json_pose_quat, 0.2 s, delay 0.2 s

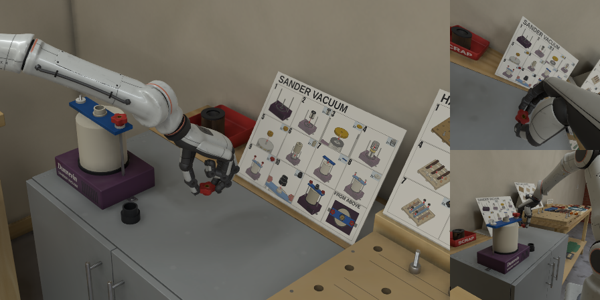R 516 -505 111, 0 0 -100, 86 -51 0, 32, tips 22 39 176, 33 92 178, 9 92 178, -14 58 85, -30 58 76. Base. Camera -686 -1413 1114, 70 50 -51, 59 -81 1
{"arm": {"position": [0.516, -0.505, 0.111], "rotation": [0.000, 0.868, 0.497, -0.001], "gripper": 0.032, "thumb": [0.022, 0.039, 0.176], "index": [0.033, 0.092, 0.178], "middle": [0.009, 0.092, 0.178], "ring": [-0.014, 0.058, 0.085], "little": [-0.030, 0.058, 0.076]}, "base": [0.000, 0.000, 0.000]}

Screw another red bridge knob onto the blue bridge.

{"arm": {"position": [0.517, -0.442, 0.194], "rotation": [-0.004, 0.838, 0.545, -0.001], "gripper": 0.017, "thumb": [0.023, 0.051, 0.174], "index": [0.033, 0.086, 0.177], "middle": [0.009, 0.086, 0.176], "ring": [-0.015, 0.060, 0.080], "little": [-0.030, 0.059, 0.072]}}
